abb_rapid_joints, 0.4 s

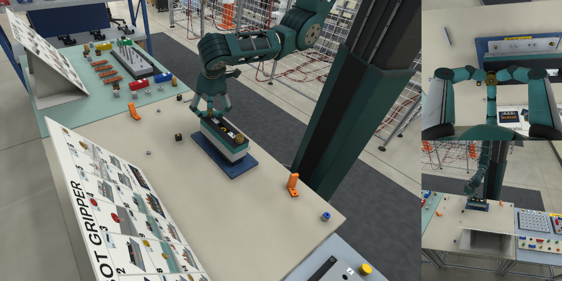R joints -21 14 81 -38 -110 -71, 438 64 106, 0 -1 -100, 11 99 -1, 20, tips 0 -19 136, 15 9 136, -16 9 136. Torso joints 842. Base. Camera 539 657 551, -13 -72 -68, -99 14 4
MoveAbsJ [-20.8,13.8,80.5,-38.1,-110.3,-71.2], vmax, fine, tool0;
g_MoveTo 20.2;
Set_thumb [0.0,-19.0,135.9];
Set_index [15.5,8.9,135.7];
Set_middle [-15.9,9.2,136.0];
Set_torso [842.4];
Set_base [0.0,0.0,0.0];

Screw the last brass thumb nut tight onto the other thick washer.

MoveAbsJ [-20.7,13.9,80.5,-38.0,-110.8,-70.8], vmax, fine, tool0;
g_MoveTo 27.2;
Set_thumb [0.0,-23.3,135.2];
Set_index [19.1,10.9,135.3];
Set_middle [-18.5,10.5,135.5];
